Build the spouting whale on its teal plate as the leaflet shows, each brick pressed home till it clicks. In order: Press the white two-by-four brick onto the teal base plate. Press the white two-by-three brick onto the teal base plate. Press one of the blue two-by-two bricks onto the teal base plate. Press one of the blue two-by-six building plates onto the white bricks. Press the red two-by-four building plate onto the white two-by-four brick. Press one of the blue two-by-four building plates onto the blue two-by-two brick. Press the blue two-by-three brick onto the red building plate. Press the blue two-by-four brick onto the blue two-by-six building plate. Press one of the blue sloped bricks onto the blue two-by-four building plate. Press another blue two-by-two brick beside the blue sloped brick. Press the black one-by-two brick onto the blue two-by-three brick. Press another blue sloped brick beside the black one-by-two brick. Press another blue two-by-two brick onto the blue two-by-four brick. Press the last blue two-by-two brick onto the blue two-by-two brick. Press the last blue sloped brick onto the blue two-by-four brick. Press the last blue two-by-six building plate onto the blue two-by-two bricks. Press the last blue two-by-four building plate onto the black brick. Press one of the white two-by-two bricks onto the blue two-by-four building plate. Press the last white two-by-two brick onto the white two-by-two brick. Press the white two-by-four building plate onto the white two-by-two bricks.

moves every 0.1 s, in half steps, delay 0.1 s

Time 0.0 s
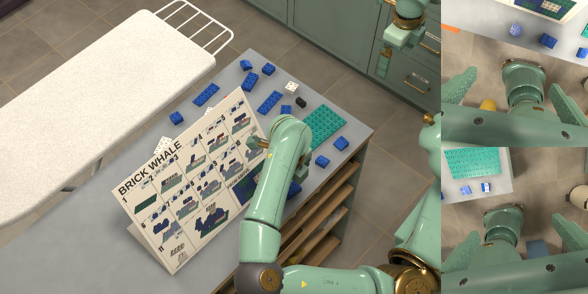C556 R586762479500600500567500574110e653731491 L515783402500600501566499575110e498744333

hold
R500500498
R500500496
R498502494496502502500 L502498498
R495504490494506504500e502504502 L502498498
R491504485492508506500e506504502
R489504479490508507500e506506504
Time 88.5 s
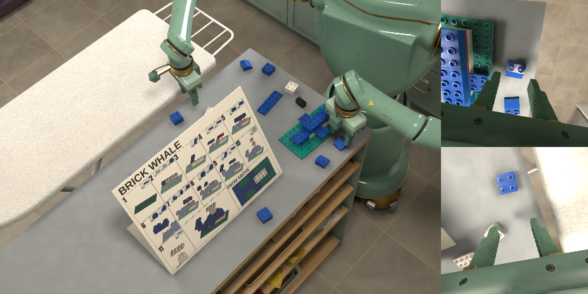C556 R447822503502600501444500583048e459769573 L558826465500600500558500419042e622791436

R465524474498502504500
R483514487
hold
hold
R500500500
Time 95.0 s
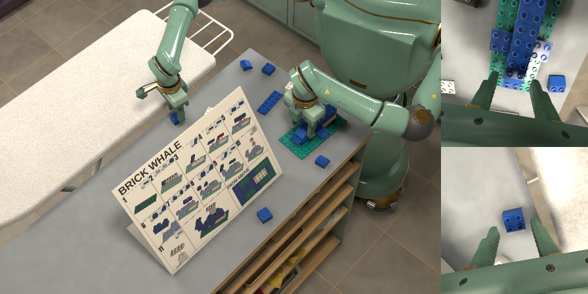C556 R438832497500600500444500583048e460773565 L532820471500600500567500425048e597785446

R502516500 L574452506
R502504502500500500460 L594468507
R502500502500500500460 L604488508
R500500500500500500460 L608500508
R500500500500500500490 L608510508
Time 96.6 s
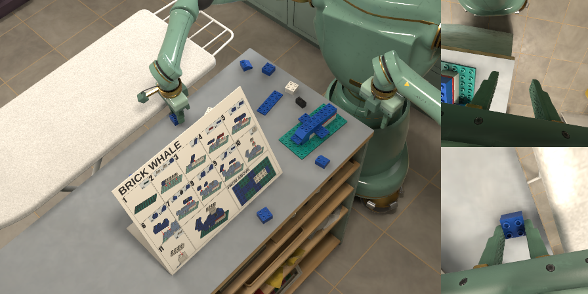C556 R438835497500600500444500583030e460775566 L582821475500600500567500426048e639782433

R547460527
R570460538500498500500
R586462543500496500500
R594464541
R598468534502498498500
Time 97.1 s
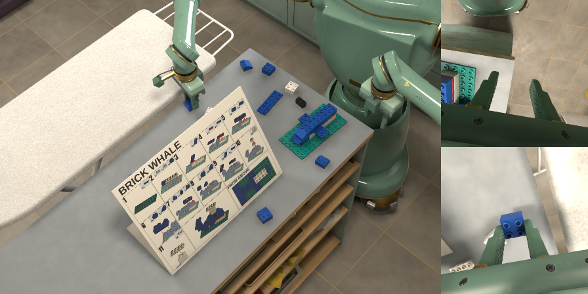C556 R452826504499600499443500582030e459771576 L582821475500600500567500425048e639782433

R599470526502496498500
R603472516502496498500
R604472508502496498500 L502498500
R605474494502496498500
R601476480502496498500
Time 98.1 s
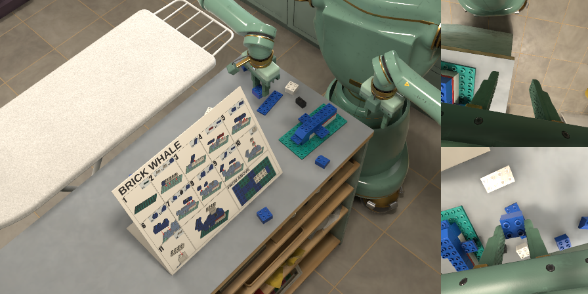C556 R504813498499600501438499578030e464757557 L583821475500600500567500425048e639782433

R565500414498496500500
R557508409498496500500
R551516409
R541532418
R532544436496498500500
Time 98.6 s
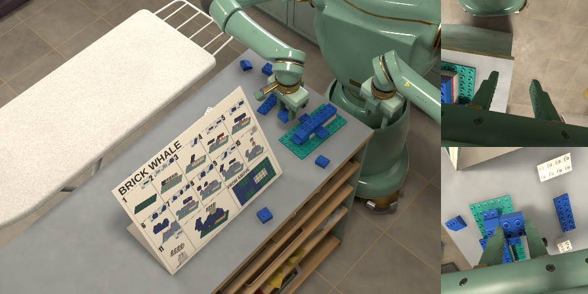C556 R521814475500600501435499576030e477755532 L583821475500600500567500426048e639782433

R518548461
R507542484
R500526498
R500512500
hold
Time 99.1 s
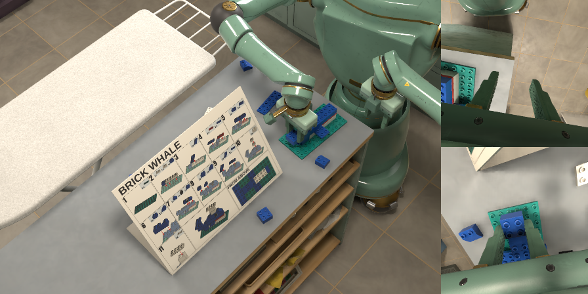C556 R525825466500600500435500576030e482762523 L583821475500600500567500425048e639782433

hold
hold
R502500502
R504500504500498498500
R506502504
R504502504
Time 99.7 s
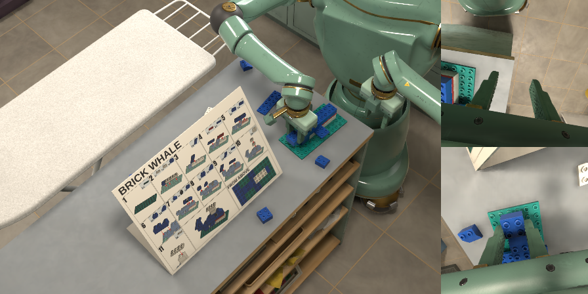C556 R525825466500600500434500575030e481763523 L583821475500600500567500426048e639782433

R502504504
R500506502
R500508502
R500510500
R500512500
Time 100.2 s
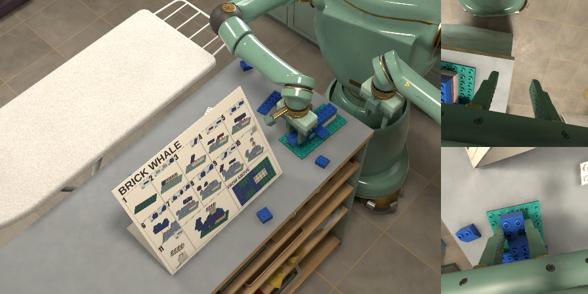C556 R525827467501600500434501575030e481764523 L583821475500600500567500425048e639782433

R500512500
hold
hold
R500504500
R500500502
R500498502
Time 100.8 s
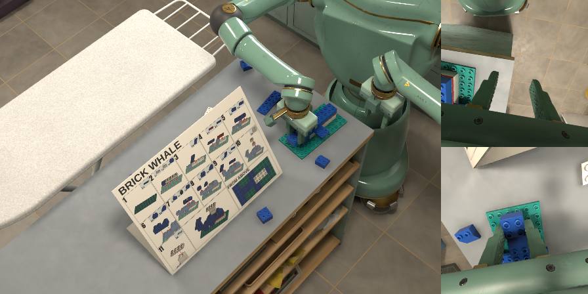C556 R525827467501600500434501575030e481764523 L583821475500600500567500425048e639782433

R500498502500500500518
hold
R502498500
hold
hold
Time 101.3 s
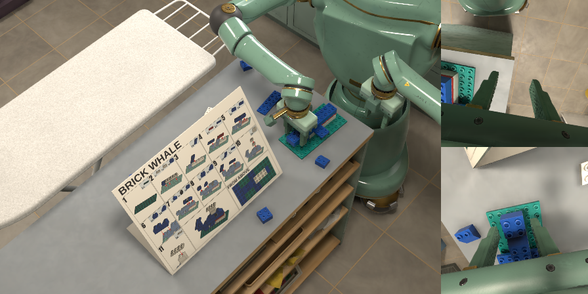C556 R525827467501600500434501575048e481764523 L583821475500600500567500425048e639782433

hold
R500476502
R498450506 L498500502
R487436523 L483498511
R473436545 L465496524500502500500
R458448570 L442492537
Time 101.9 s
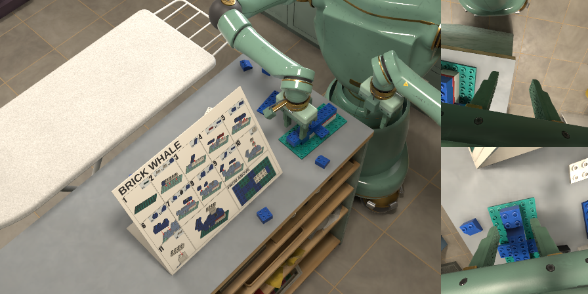C556 R524818469501600500434501575048e480758526 L581821476500600500567500426048e637782433

R447464585 L427490544500502500500e403492515
R443478593502500502500 L419492550500504500500e394494524
R443490595 L417494551e400492530
R442498597502500500500 L415494551500504502500e404494539
R442504597 L415496551e409498543
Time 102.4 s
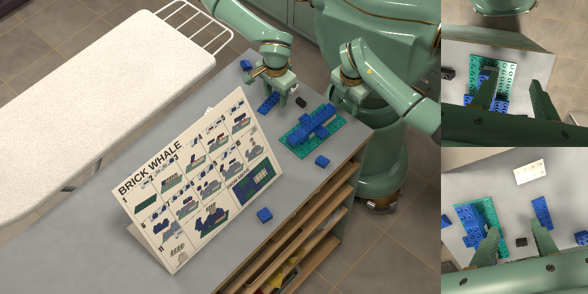C556 R509809493500600499434501575048e466754555 L559819489501600500565500424048e607778440

R442508597 L415500551500504502500e413502549
R442512597 L415506551500504502500e419508554
R443516595 L423514548e431518552
R445522593 L436522540500502502500
R447526589 L456530528
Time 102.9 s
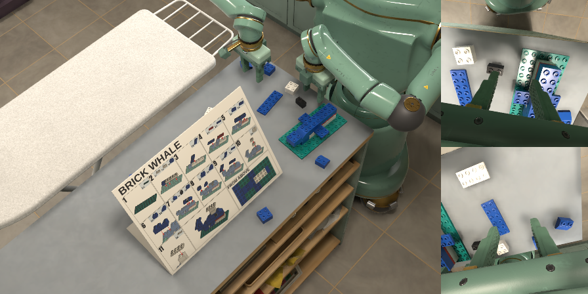C556 R495812516500600499434501575048e461761580 L539820501501600500562499422048e589780451

R451530579 L477532515
R467532558 L492520506
R480530537
R489518517
R498506508
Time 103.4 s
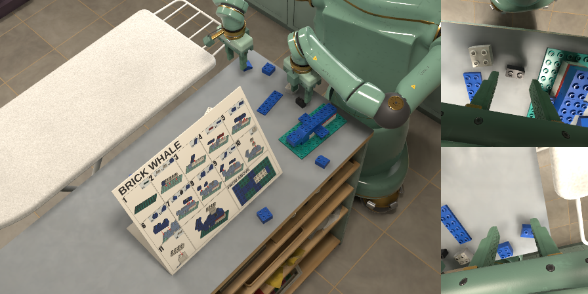C556 R484820535500600500434501575048e464773604 L533826505501600500562500421048e584785456

L502500500
hold
hold
hold
L502518502500498500500
L502536502500496500500
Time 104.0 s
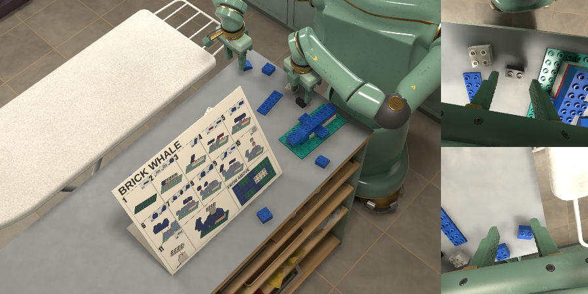C556 R484821535500600500434500575048e464773604 L533826505500600500562500421048e584785456

L502538502
L502530502500498502500
L502516502
L500506500
L500502500
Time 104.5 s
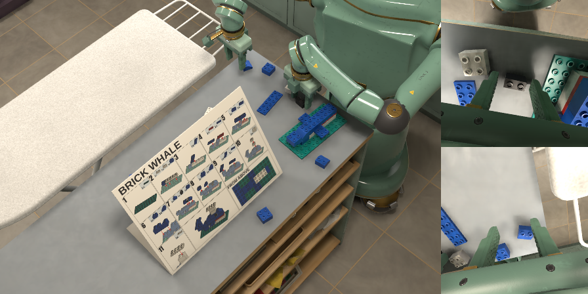C556 R484821535500600500434500575048e464773604 L533834505500600500564500423048e585792456

hold
hold
L500498500500500500460
L500498500500500500460
L502498500500500500460
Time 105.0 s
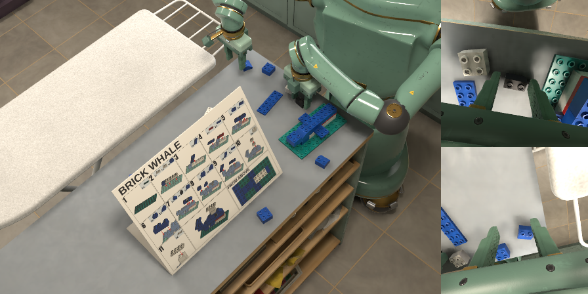C556 R484821535500600500434500575048e464773604 L533834505500600500564500423031e585792456

L502500500500500500490
L500500500500500500490
L500500502500500500490
hold
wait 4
L504482496
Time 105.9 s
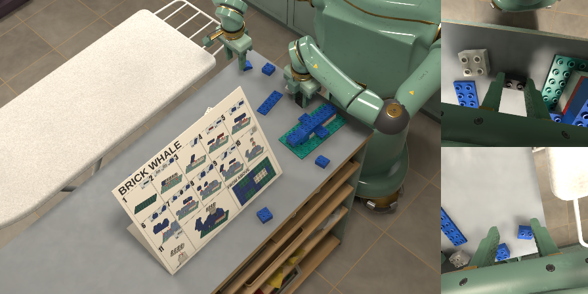C556 R484821535500600500434500575048e464773604 L533834505500600500564500423030e585792456

L507460490e502474492
L517442477
L530432462500498498500
L541432448500498498500
L545440440500496498500
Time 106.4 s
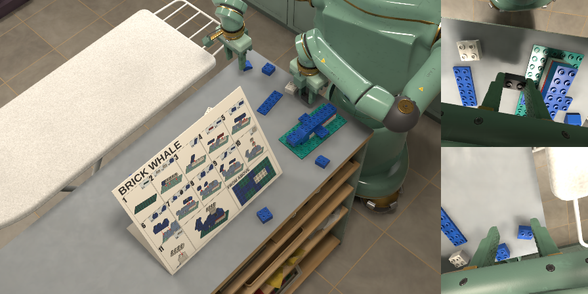C556 R484821535500600500434500575048e464773604 L538821499500600500564500423030e589783452

L545464442
L541488448
L528514466e533520480
L513528485
L504522494498498500500
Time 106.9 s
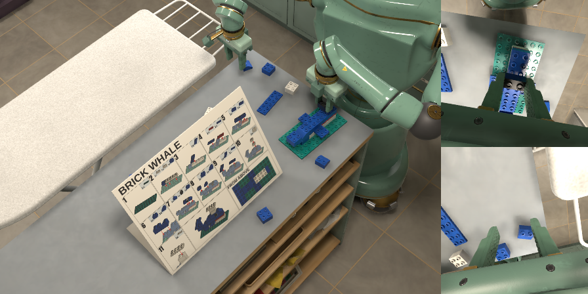C556 R484821535500600500434500575048e464773604 L547817486500600501565500424030e602778443

L502510498
hold
hold
R500500500
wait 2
L502500502
L502504502
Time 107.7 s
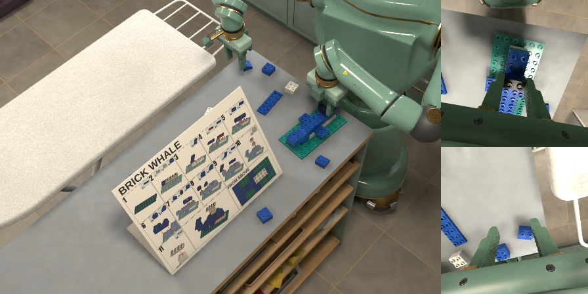C556 R484821535500600500434500575048e464773604 L547819486500600500566500425030e603781442

L502506502
L502508502
L500508502
L500510502
L500512502
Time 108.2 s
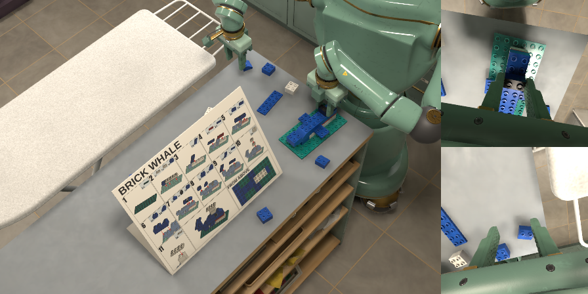C556 R484821535500600500434500575048e464773604 L548821486500600500566500425030e603782442

L502512500
hold
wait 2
L500506500
L500500500
L500498500
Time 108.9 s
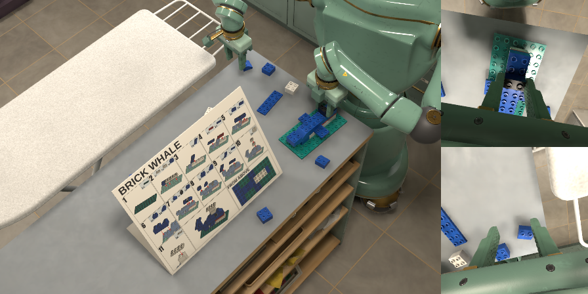C556 R484821535500600500434500575048e464773604 L548822486500600500566500425030e603782442

L500498500500500500518
hold
hold
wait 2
L502500502
hold
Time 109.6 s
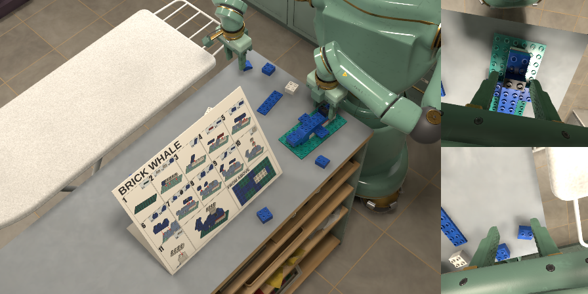C556 R484821535500600500434500575048e464773604 L547821486500600500566500425048e603782442

hold
hold
L500480500
L500460496500498500500
L497452482500496500500
L496458464500494500500
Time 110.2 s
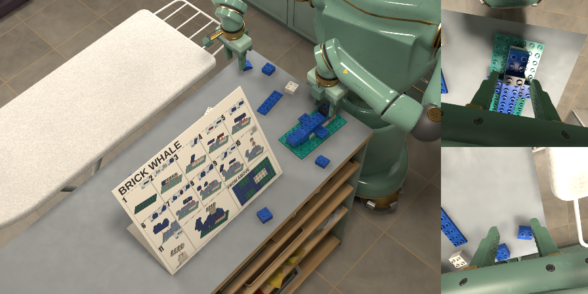C556 R484821535500600500434500575048e464773604 L547816485500600500567500425048e603776442

L494480438500490500500e523498489
L491504417500488500500
L491524409500486500500
L491536411500486500500
L491542419498488500500
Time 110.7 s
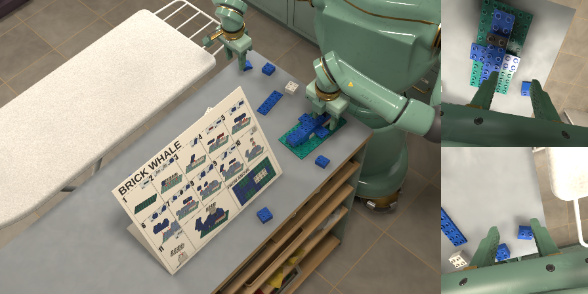C556 R484821535500600500434500575048e464773604 L546814468500600501573500432048e609778439

L492544431498490500500
L495540454
L498534472498496502500
L499520488
hold
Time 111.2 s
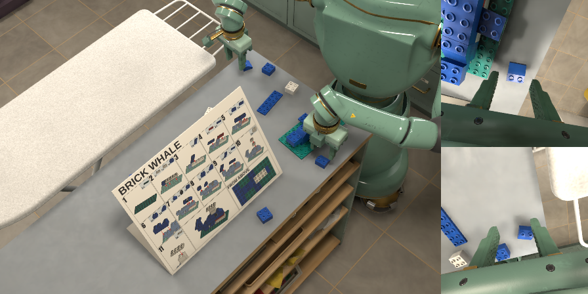C556 R484821535500600500434500575048e464773604 L544825452500600500578500438048e612788439

L500498502500500500500
hold
hold
L504518502500498500500
L506536502500496500500
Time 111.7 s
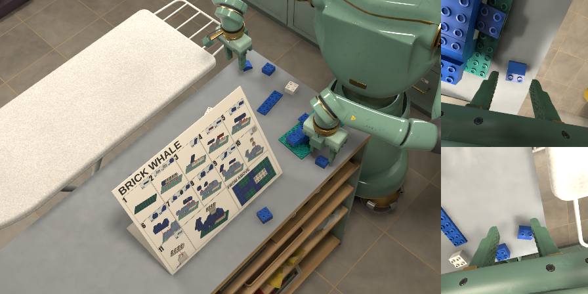C556 R484821535500600500434500575048e464773604 L544826452500600500579500438048e612789439

L506538502e506538504
L502530502
L500518502
hold
L502500500
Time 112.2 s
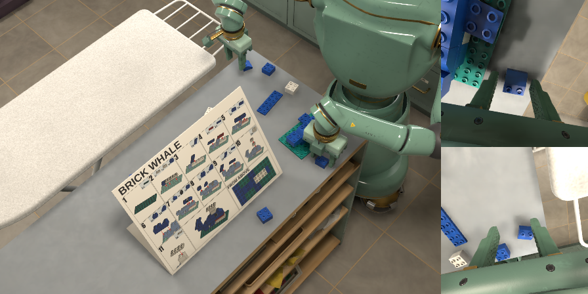C556 R484821535500600500434500575048e464773604 L544834452500600500580500440048e613796440

L502500500500498500460
L500500500500498500460
L500498500500500500460
L500498500500500500490
L502498500500500500490
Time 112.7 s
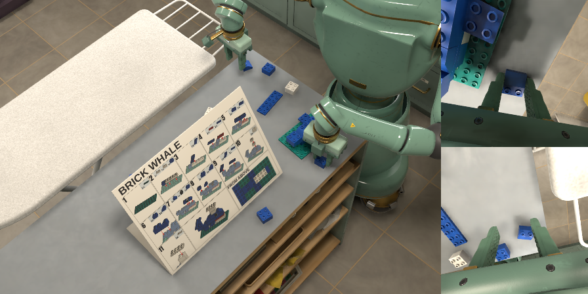C556 R484821535500600500434500575048e464773604 L544834452500600500580500440030e613796440

L502500500500500500490
hold
hold
L500498502
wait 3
L502482504
L503462510500502500500
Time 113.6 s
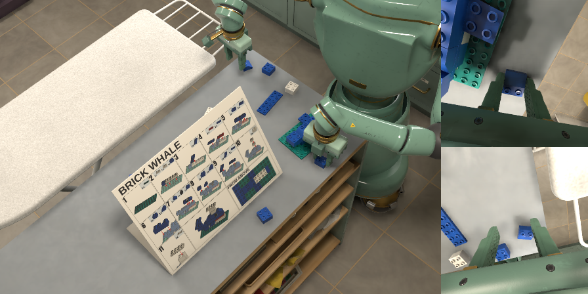C556 R484821535500600500434500575048e464773604 L544834452501600501580500440030e613796440

L508444529500504500500
L511432547500506500500
L514432563500508500500
L518438575500510500500
L519446581502512500500
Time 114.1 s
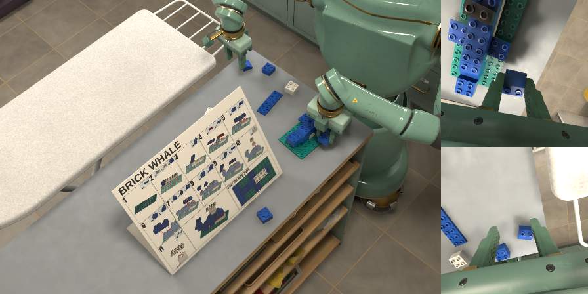C556 R484821535500600500434500575048e464773604 L547818464500600499577500436030e612783438

L519454585502512498500e477456511
L521470591502512498500
L521488591500512500500
L518514573502510500500
L511536547502506498500
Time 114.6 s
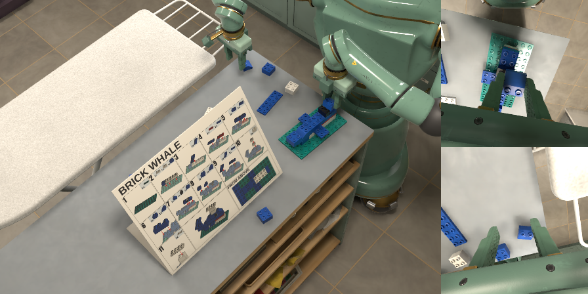C556 R484821535500600500434500575048e464773604 L552811488500600499569500427030e605772441

L507544524
L503538510
L502524504
L500510500
L500502500
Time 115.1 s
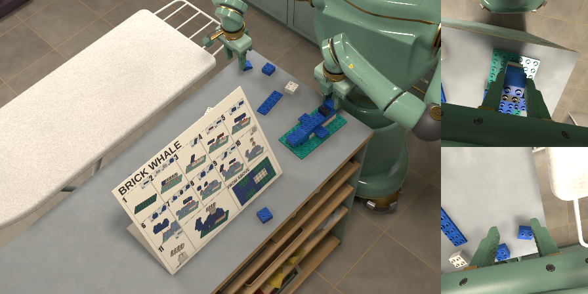C556 R484821535500600500434500575048e464773604 L553820491500600500568500427030e604779442

hold
hold
L498500498500502500500
L496502496502502500500
hold
L498502500
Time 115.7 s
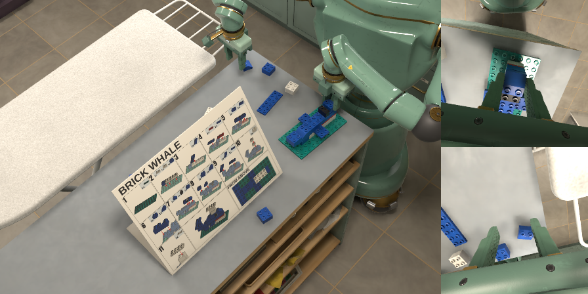C556 R484821535500600500434500575048e464773604 L552820490501600501567500426030e604780441

L500504500
L500508500
L500510500
L502512502e500518500
L502514502
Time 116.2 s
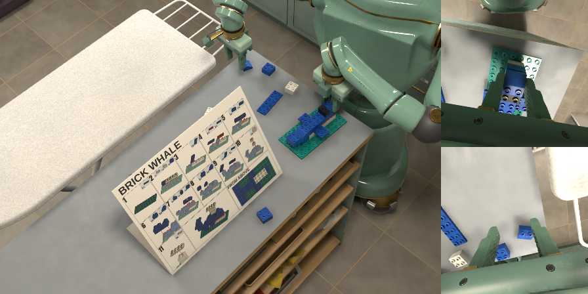C556 R484821535500600500434500575048e464773604 L552821490500600501567501426030e604781442

L502514502
L502514502
hold
hold
L502506502
L500500500
